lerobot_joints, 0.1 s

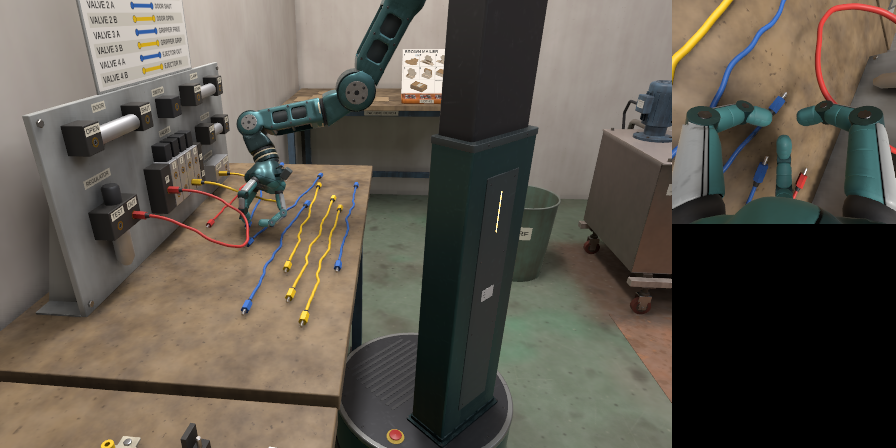R joints -54 20 59 30 -103 -14, 208 411 844, -29 60 -75, 61 72 33, 32, tips 0 -24 136, 21 12 136, -21 12 136. Torso joints 796. Base. Camera -690 864 1290, 71 -56 -42, -62 -78 -2
{"j1.pos": -53.7, "j2.pos": 20.3, "j3.pos": 59.3, "j4.pos": 30.3, "j5.pos": -102.7, "j6.pos": -14.4, "grip.pos": 22, "thumb_x.pos": 0.0, "thumb_y.pos": -23.9, "thumb_z.pos": 136.2, "index_x.pos": 21.4, "index_y.pos": 12.3, "index_z.pos": 136.4, "middle_x.pos": -21.0, "middle_y.pos": 12.1, "middle_z.pos": 136.2, "t1.pos": 796.1, "forward.pos": 0.0, "left.pos": 0.0, "turn_left.pos": 0.0}

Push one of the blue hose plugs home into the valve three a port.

{"j1.pos": -53.9, "j2.pos": 20.6, "j3.pos": 58.3, "j4.pos": 30.3, "j5.pos": -102.0, "j6.pos": -14.5, "grip.pos": 22, "thumb_x.pos": 0.0, "thumb_y.pos": -23.8, "thumb_z.pos": 136.2, "index_x.pos": 21.4, "index_y.pos": 12.5, "index_z.pos": 136.5, "middle_x.pos": -21.8, "middle_y.pos": 12.3, "middle_z.pos": 136.5, "t1.pos": 796.1, "forward.pos": -0.2, "left.pos": 0.0, "turn_left.pos": 0.0}
